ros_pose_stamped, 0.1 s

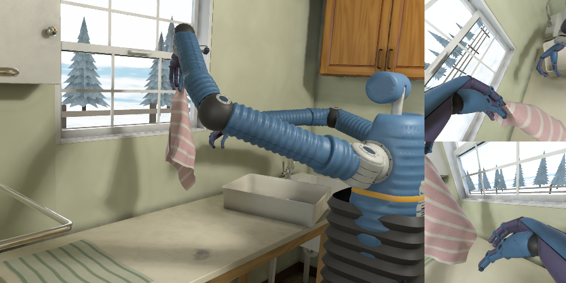R 742 148 382, -14 76 -63, 97 24 8, 40, tips 15 14 145, 23 69 142, 6 69 142, -11 69 138. L 760 395 643, 0 0 -100, -87 50 0, 0, tips 15 -34 144, 25 -44 144, 6 -47 143, -11 -42 137. Camera -521 1585 703, 66 -73 -16, -73 -68 5
right_pose: {position: {x: 0.7419, y: 0.1480, z: 0.3819}, orientation: {x: -0.542, y: -0.721, z: -0.292, w: 0.317}}
right_gripper: {position: 0.0403}
right_thumb: {thumb_x: 0.0151, thumb_y: 0.0135, thumb_z: 0.1447}
right_index: {index_x: 0.0232, index_y: 0.0688, index_z: 0.1420}
right_middle: {middle_x: 0.0061, middle_y: 0.0689, middle_z: 0.1420}
right_ring: {ring_x: -0.0108, ring_y: 0.0694, ring_z: 0.1377}
left_pose: {position: {x: 0.7599, y: 0.3950, z: 0.6428}, orientation: {x: -0.501, y: 0.865, z: 0.000, w: 0.003}}
left_gripper: {position: 0.0000}
left_thumb: {thumb_x: 0.0148, thumb_y: -0.0343, thumb_z: 0.1440}
left_index: {index_x: 0.0245, index_y: -0.0441, index_z: 0.1436}
left_middle: {middle_x: 0.0063, middle_y: -0.0470, middle_z: 0.1431}
left_ring: {ring_x: -0.0107, ring_y: -0.0416, ring_z: 0.1374}

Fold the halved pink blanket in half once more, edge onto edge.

right_pose: {position: {x: 0.7413, y: 0.1617, z: 0.3694}, orientation: {x: -0.559, y: -0.670, z: -0.329, w: 0.361}}
right_gripper: {position: 0.0401}
right_thumb: {thumb_x: 0.0151, thumb_y: 0.0134, thumb_z: 0.1447}
right_middle: {middle_x: 0.0062, middle_y: 0.0690, middle_z: 0.1420}
right_ring: {ring_x: -0.0108, ring_y: 0.0692, ring_z: 0.1378}
left_pose: {position: {x: 0.7601, y: 0.3947, z: 0.6416}, orientation: {x: -0.501, y: 0.865, z: 0.001, w: 0.003}}
left_thumb: {thumb_x: 0.0156, thumb_y: -0.0474, thumb_z: 0.1429}
left_index: {index_x: 0.0212, index_y: -0.0340, index_z: 0.1393}
left_middle: {middle_x: 0.0057, middle_y: -0.0408, middle_z: 0.1398}
left_ring: {ring_x: -0.0106, ring_y: -0.0424, ring_z: 0.1374}
